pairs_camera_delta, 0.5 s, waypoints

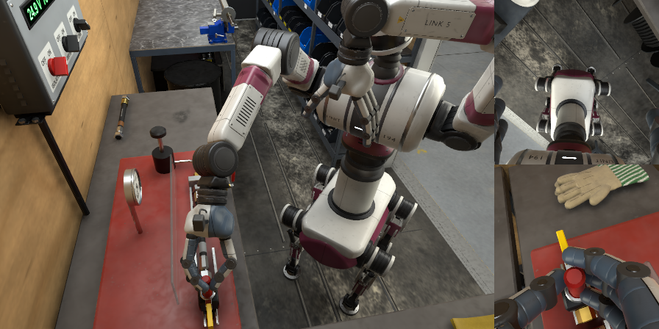R -79 223 634, -7 99 -11, -100 -6 6, 11, tips 0 -16 144, 23 -3 143, 0 12 147, -23 9 146. L 199 -91 730, 0 74 67, -82 -38 43, 126, tips 0 76 145, 23 -74 147, 0 -74 147, -23 -74 147. Camera 751, 0 -75 -67

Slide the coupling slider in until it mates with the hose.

R: position x=-2 y=-9 z=+10 rotation rx=+0.0 ry=+0.1 rz=-0.2 grip=-11 thumb thumb_x=+0 thumb_y=+15 thumb_z=-7 index index_x=+0 index_y=-1 index_z=+0 middle middle_x=+0 middle_y=-10 middle_z=-4 ring ring_x=+0 ring_y=-8 ring_z=-3 | L: position x=+0 y=-1 z=+0
